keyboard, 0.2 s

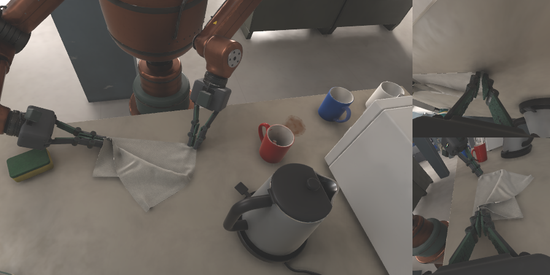R -264 612 416, 84 53 15, 15 3 -99, 2. L 13 619 436, -24 86 -44, 88 0 -47, 8. Camera 643, 6 81 59, 100 -8 0

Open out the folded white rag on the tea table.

R> w1 x2
